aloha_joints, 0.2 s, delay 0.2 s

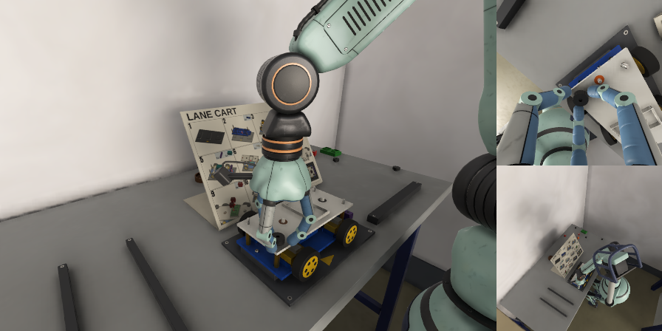R joints -47 -3 130 -11 46 124, 213 229 92, 0 0 -100, 34 -94 0, 30, tips 0 -22 146, 20 12 147, -21 11 147. Torso joints 165. Base. Camera -20 488 360, 71 -60 -37, -64 -77 0
[-0.813, -0.059, 2.275, -0.197, 0.801, 2.163, 0.21, 0.000, -0.022, 0.146, 0.020, 0.012, 0.147, -0.021, 0.011, 0.147, 0.165, 0.000, 0.000, 0.000]

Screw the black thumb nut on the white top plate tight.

[-0.813, -0.063, 2.281, -0.199, 0.797, 1.210, 0.22, 0.000, -0.024, 0.146, 0.021, 0.012, 0.146, -0.021, 0.011, 0.147, 0.165, 0.000, 0.000, 0.000]
